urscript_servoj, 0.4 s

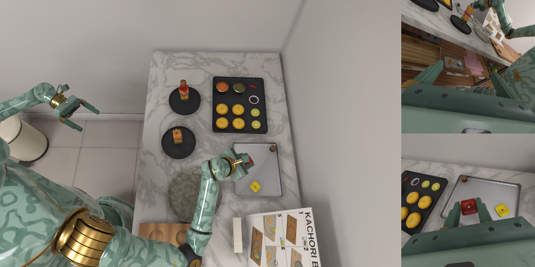R joints 15 49 1 107 40 -88 -105, 531 -535 98, 62 -47 -63, -60 -80 0, 35. L joints 29 51 -37 101 -78 72 -78, 415 149 68, -3 -94 -33, -92 -10 39, 110. Torso joints 315. Base. Camera 183 -487 1039, 36 16 -92, 43 -90 1
servoj([0.2642, 0.8583, 0.0118, 1.8670, 0.6958, -1.5376, -1.8395]) # right
rq_move(173) # right
servoj([0.4982, 0.8977, -0.6467, 1.7668, -1.3607, 1.2632, -1.3597]) # left
rq_move(0) # left
set_torso([0.315])
set_base([0.000, 0.000, 0.0000])

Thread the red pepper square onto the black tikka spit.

servoj([0.1552, 0.9691, 0.0683, 2.0610, 0.9007, -1.4420, -2.0154]) # right
rq_move(183) # right
servoj([0.4990, 0.8991, -0.6458, 1.7693, -1.3610, 1.2624, -1.3570]) # left
set_base([0.000, 0.000, 0.0001])
